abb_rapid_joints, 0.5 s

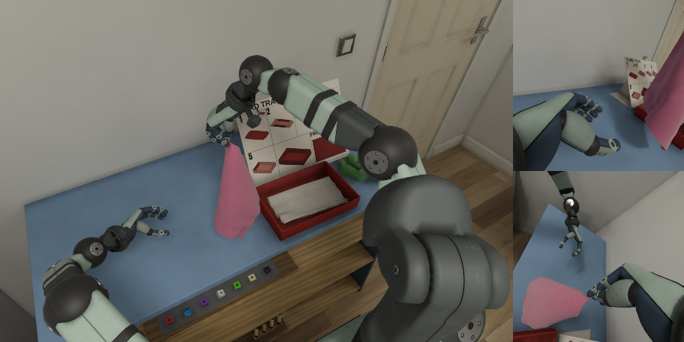R joints 143 -2 23 54 -4 -64 -36, 597 -38 380, 0 -16 -99, 57 81 -13, 0, tips 8 44 102, 17 39 104, 4 59 105, -11 46 102. L joints 111 23 -2 65 -65 -14 21, 613 155 159, -17 -85 -50, -98 22 -4, 52, tips 12 -7 104, 17 -72 105, 3 -72 105, -11 -72 102. Torso joints 767. Base. Camera 8 190 911, 63 -33 -71, -46 -89 0
T_ROB_R: MoveAbsJ [142.6,-1.6,23.1,53.7,-4.1,-64.2,-36.1], vmax, fine, tool0;
T_ROB_R: g_MoveTo 0.0;
T_ROB_R: Set_thumb [7.6,44.1,102.1];
T_ROB_R: Set_index [17.3,38.7,104.3];
T_ROB_R: Set_middle [3.7,59.3,104.9];
T_ROB_R: Set_ring [-10.6,45.7,102.3];
T_ROB_L: MoveAbsJ [110.8,23.2,-2.3,65.3,-65.1,-14.1,20.5], vmax, fine, tool0;
T_ROB_L: g_MoveTo 52.1;
T_ROB_L: Set_thumb [12.4,-7.0,104.4];
T_ROB_L: Set_index [17.5,-71.5,105.2];
T_ROB_L: Set_middle [3.2,-71.8,105.3];
T_ROB_L: Set_ring [-10.7,-71.9,102.4];
Set_torso [767.4];
Set_base [0.0,0.0,0.0];

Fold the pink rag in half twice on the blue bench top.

T_ROB_R: MoveAbsJ [142.4,-1.0,23.4,53.8,-7.5,-66.0,-40.0], vmax, fine, tool0;
T_ROB_R: Set_thumb [13.2,47.4,101.4];
T_ROB_R: Set_index [17.5,35.7,103.5];
T_ROB_L: MoveAbsJ [110.5,23.3,-2.0,64.4,-65.7,-15.2,20.9], vmax, fine, tool0;
T_ROB_L: g_MoveTo 52.9;
T_ROB_L: Set_thumb [12.4,-7.3,104.4];
T_ROB_L: Set_index [17.9,-70.9,105.2];
T_ROB_L: Set_middle [3.3,-71.8,105.3];
T_ROB_L: Set_ring [-10.9,-71.3,102.4];
Set_base [-0.2,0.0,0.0];
